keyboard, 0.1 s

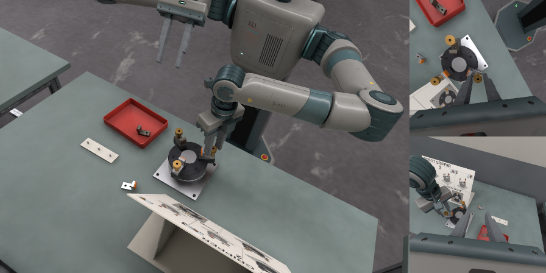R -44 450 624, -20 69 -69, -96 1 28, 44. L 109 660 492, 0 100 -1, 81 0 58, 33. Base. Camera 805, 10 77 63, 99 -12 0

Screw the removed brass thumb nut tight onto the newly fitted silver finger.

-
